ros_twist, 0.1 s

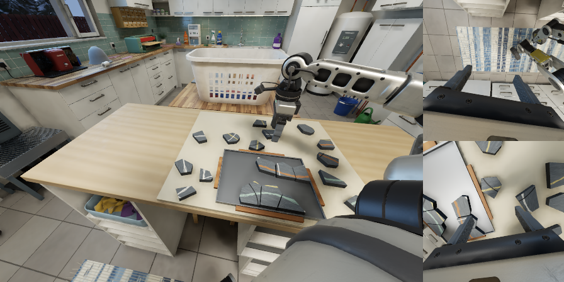R 365 -445 112, -1 0 -100, 70 -72 -1, 91. L 289 341 115, 1 -1 -100, -77 -64 0, 92. Base. Head -29 40. Camera 114 -42 411, 67 -37 -64, -49 -87 0

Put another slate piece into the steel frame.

right_twist: {linear: {x: 0.101, y: -0.150, z: -0.038}, angular: {x: 0.01, y: 0.00, z: -1.82}}
right_gripper: {position: 0.091}
left_twist: {linear: {x: 0.000, y: 0.000, z: 0.000}, angular: {x: 0.00, y: 0.00, z: 0.00}}
left_gripper: {position: 0.092}
cmd_vel: {linear: {x: 0.000, y: 0.000}, angular: {z: 0.00}}
head: {pan: 0.00, tilt: 0.00}
